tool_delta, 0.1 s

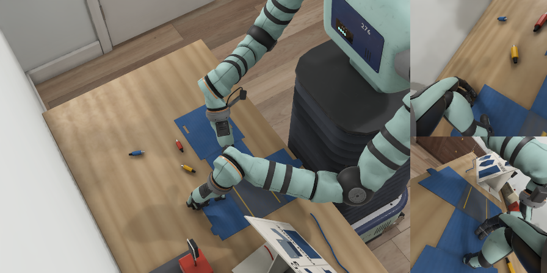R -16 1268 772, 0 100 0, 15 0 -99, 40, tips 13 13 105, 18 66 106, 4 64 105. L -70 1279 619, 16 99 4, 95 -17 26, 24, tips 13 -15 90, 13 -66 92, 5 -37 63. Base. Camera 2042, -5 84 55, 100 6 0

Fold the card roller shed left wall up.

R499498509500500500497t501502500i500501500m500499500 L500502503499500500499t500500500i500502500m500500500 B500500500
